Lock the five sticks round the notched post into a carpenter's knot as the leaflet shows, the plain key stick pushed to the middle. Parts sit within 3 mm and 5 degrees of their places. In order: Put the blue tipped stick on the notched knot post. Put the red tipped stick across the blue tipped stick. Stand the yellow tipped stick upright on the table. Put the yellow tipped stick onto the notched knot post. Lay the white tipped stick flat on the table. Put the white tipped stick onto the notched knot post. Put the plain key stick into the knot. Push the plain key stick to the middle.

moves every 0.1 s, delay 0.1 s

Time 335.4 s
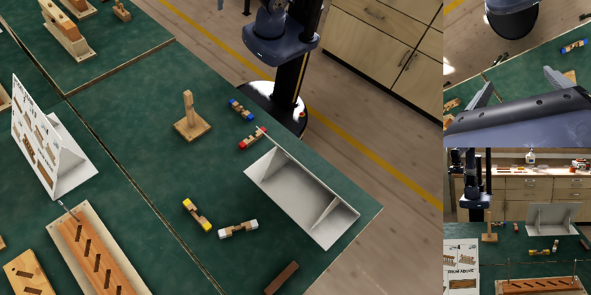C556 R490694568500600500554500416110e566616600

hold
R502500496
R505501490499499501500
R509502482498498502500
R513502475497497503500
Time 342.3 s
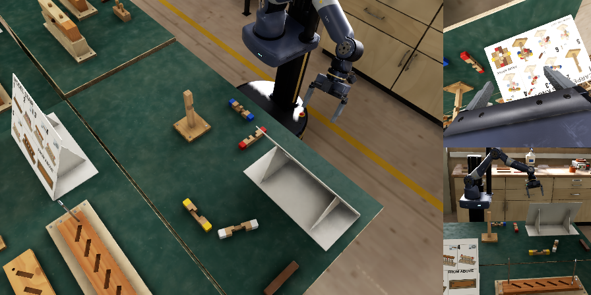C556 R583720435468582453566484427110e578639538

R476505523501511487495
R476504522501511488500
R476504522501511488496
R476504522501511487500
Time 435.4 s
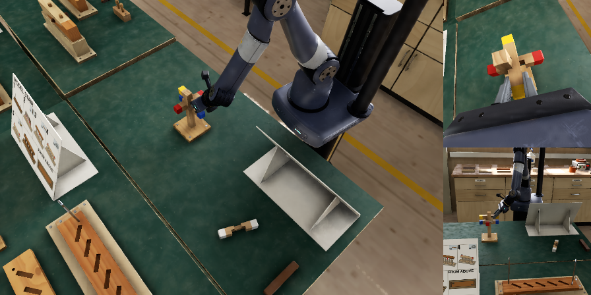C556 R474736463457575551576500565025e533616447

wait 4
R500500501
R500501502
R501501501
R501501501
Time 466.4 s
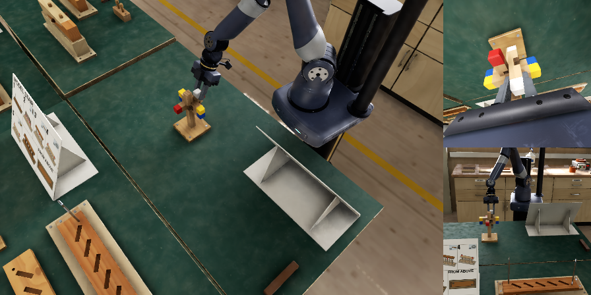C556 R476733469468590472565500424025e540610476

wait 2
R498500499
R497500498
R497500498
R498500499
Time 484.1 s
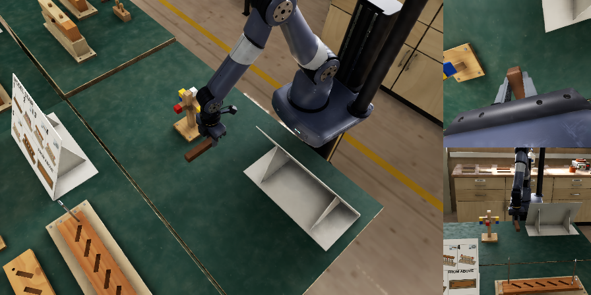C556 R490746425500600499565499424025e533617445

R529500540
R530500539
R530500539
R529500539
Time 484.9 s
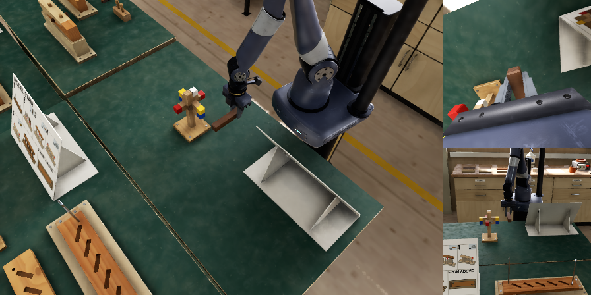C556 R514746459500600499565500424025e543608463

R499500542
R487501541
R477501539
R473500534
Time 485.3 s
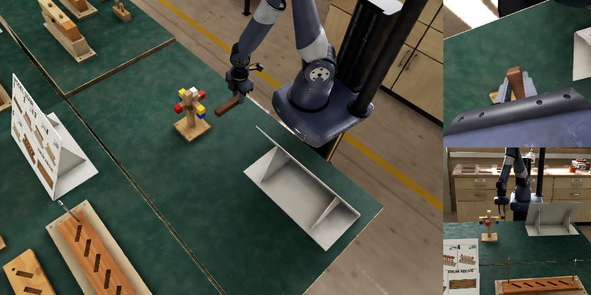C556 R515746477500600499565499424025e543608474

R474500527
R479500519
R485500513
R492500507
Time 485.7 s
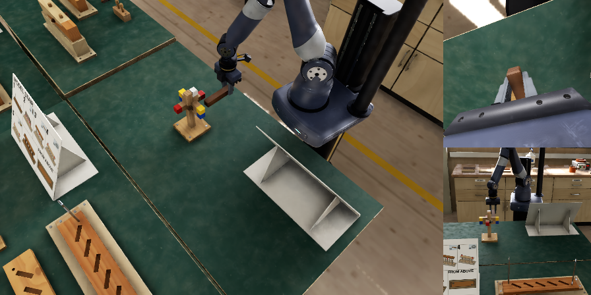C556 R504746489500600499565499424025e539611480

R497499502
hold
hold
hold
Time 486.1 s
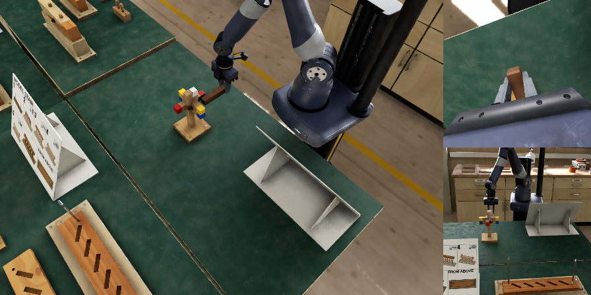C556 R502746491500600500565500424025e538612481

hold
R501500499
hold
R500500499
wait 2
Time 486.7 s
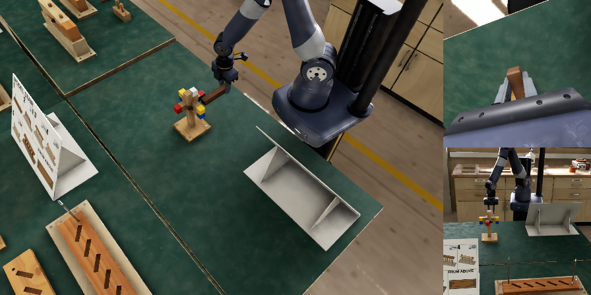C556 R502746491500600500565500424025e538612481

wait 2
R499499500
R498499500
R496499500
R496499500
R496499500
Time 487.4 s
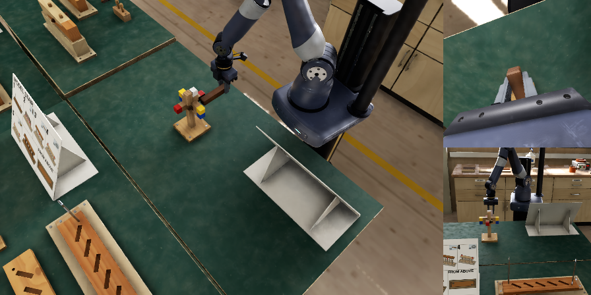C556 R501746491500600500565500424025e537612481

R497499500
R497499500500501500500
hold
hold
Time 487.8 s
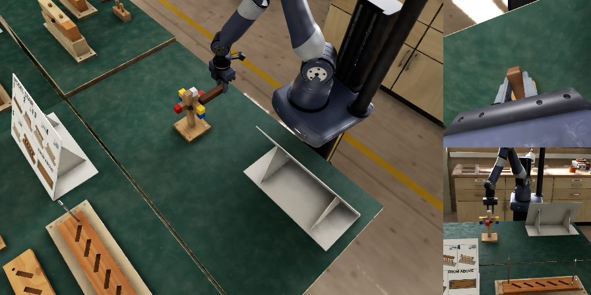C556 R499746491500600500565500424025e537612481

hold
R500499499
hold
R499499498
R498499498
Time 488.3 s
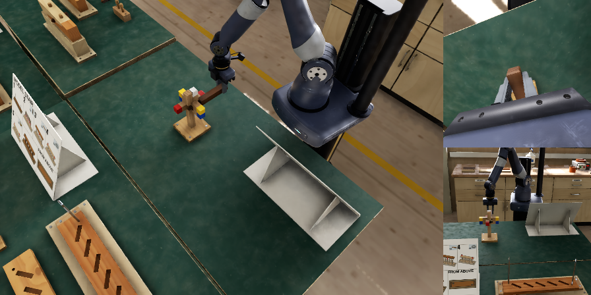C556 R499746491500600500565500424025e537612480

hold
R499500499
R499500498
R498500498
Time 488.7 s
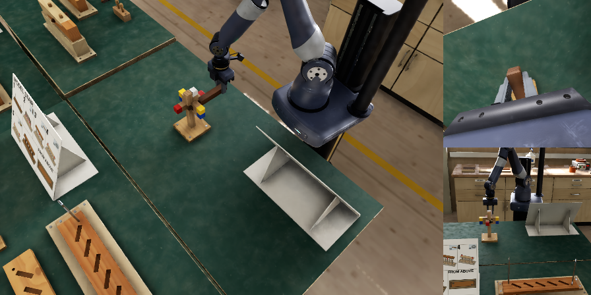C556 R498746490500600500565500424025e536612480

R498499498
R498499498
R498499498
R498499498
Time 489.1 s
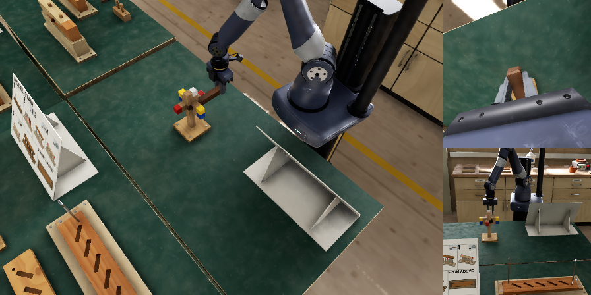C556 R497746489500600500565500424025e536612479

R498499498
R498500498
R498500498
R498499498
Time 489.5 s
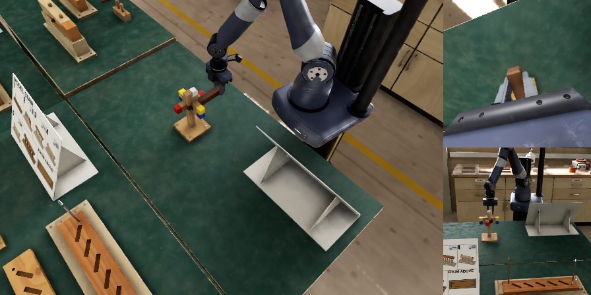C556 R496746488500600500565500424025e535613479

R499499498
R499499498
R498499498
R498499498
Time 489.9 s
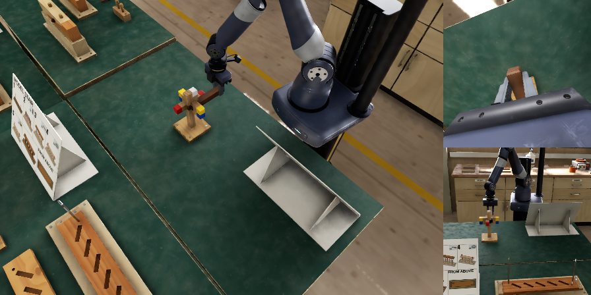C556 R496746487500600500565500424025e535613478

R498500498
R498500498
R497499497
R497499497
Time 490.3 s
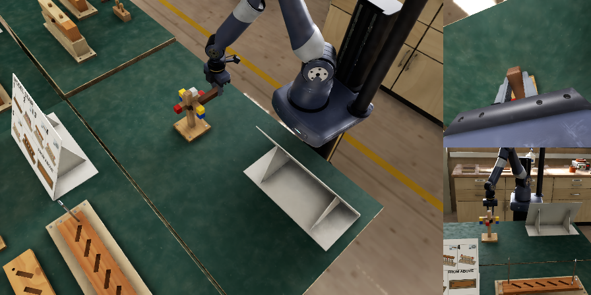C556 R494746487500600500565500424025e535613478

R498499498
R498500499
R498500499
R499500499
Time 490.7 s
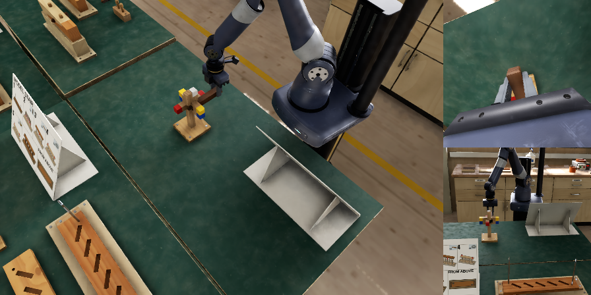C556 R493746486500600500565500424025e534613477

R499499498
R498499498
R498500498
hold
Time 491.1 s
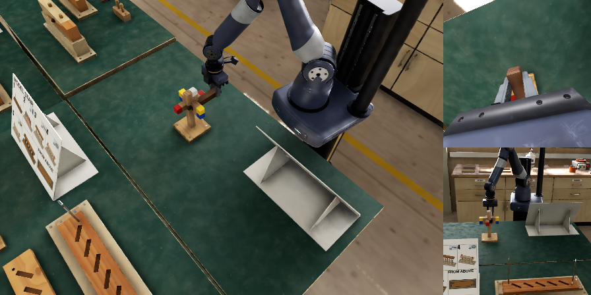C556 R492746485500600500565500424025e534614477

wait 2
R499499499
R498499497
R496500496
R496500496
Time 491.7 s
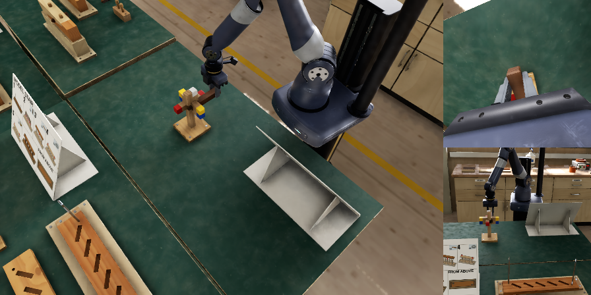C556 R492746484500600500565500424025e533614477

R496500496
R496500497
R496500497
R496500496
